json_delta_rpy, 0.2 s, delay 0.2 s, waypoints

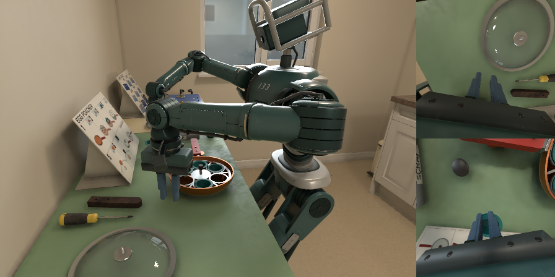R 490 -175 96, 0 0 -100, -36 93 0, 13. L 441 329 148, 0 0 -100, 93 -36 0, 21. Base. Camera 420 859 514, -13 -91 -38, -99 14 0

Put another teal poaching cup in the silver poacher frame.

{"right": {"position": {"x": -7.0, "y": 29.2, "z": 7.0}, "rotation": {"roll": 0.0, "pitch": 0.0, "yaw": 22.0}, "grip": 0.00}, "left": {"position": {"x": 0.1, "y": 0.2, "z": -0.1}}, "base": {"forward": -0.5, "left": 0.1, "turn_left": 0.0}}
